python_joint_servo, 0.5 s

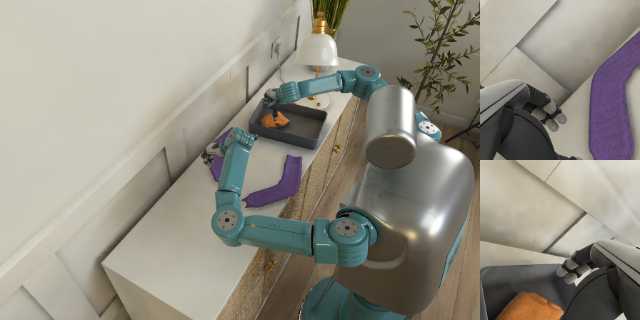R joints 110 33 -96 90 -132 89 -88, 669 -233 111, 14 -10 -99, 81 -56 17, 79, tips 15 0 125, 21 93 126, 4 94 126. L joints 91 29 -70 94 45 -88 63, 638 131 89, 2 0 -100, -100 -9 -2, 47, tips 15 -16 124, 21 -78 125, 4 -78 125. Torso joints 193. Base. Camera -5 787 1063, 44 -54 -72, -77 -63 0
right.servo_j([1.914, 0.583, -1.670, 1.568, -2.298, 1.555, -1.531])
right.gripper.move(0.079)
right.move_thumb(0.015, 0.000, 0.125)
right.move_index(0.021, 0.093, 0.126)
right.move_middle(0.004, 0.094, 0.126)
left.servo_j([1.585, 0.498, -1.216, 1.636, 0.785, -1.539, 1.101])
left.gripper.move(0.047)
left.move_thumb(0.015, -0.016, 0.124)
left.move_index(0.021, -0.078, 0.125)
left.move_middle(0.004, -0.078, 0.125)
torso.move(0.193)
base.move(0.000, 0.000, 0.000)

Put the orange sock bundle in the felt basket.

right.servo_j([1.889, 0.601, -1.672, 1.542, -2.286, 1.489, -1.583])
right.gripper.move(0.087)
right.move_thumb(0.015, -0.004, 0.125)
right.move_index(0.021, 0.098, 0.126)
right.move_middle(0.004, 0.098, 0.126)
left.servo_j([1.585, 0.497, -1.216, 1.634, 0.784, -1.539, 1.101])
